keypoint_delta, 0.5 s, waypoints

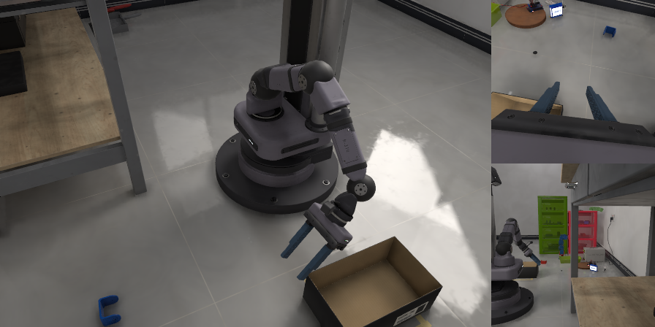R 134 915 640, -59 74 -32, -49 0 87, 68. Camera 1073, 0 66 76, 100 0 0

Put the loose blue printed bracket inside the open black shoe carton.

R357510474512504491499504509
